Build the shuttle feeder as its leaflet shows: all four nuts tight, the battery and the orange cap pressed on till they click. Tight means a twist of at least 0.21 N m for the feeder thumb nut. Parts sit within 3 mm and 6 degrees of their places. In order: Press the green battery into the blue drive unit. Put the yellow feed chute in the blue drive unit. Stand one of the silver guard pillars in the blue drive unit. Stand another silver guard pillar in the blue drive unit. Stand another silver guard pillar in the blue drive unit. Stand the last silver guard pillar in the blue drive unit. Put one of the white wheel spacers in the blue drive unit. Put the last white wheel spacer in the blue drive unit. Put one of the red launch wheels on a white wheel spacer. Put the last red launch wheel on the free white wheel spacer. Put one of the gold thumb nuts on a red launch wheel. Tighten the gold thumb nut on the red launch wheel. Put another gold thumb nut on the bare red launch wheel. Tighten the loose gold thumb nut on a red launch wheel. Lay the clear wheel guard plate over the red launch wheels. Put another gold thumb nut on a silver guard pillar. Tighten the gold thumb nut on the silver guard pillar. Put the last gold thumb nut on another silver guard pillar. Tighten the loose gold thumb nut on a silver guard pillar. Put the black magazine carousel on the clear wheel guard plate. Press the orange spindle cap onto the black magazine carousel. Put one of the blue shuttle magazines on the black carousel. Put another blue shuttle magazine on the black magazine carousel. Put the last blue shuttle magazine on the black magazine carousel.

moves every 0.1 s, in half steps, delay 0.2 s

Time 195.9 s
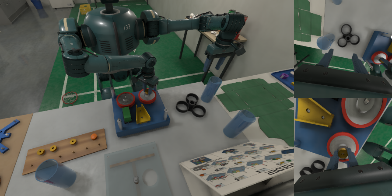C549 R503641384500600499422500563027e437570352 L583601386501600498403500475060e587571456

R504508498500560498500
R504508498500574500500
R504508498500574500500
R504508498500574498500
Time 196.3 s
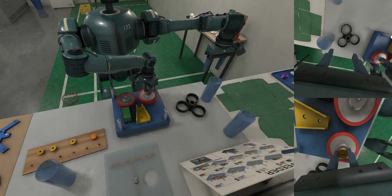C549 R503641384500600499437500577027e437570352 L583601386501600498403500475060e587571456

R504508498500574498500
R504508498500576500500
R502508498500576500500
R502506496500574498500
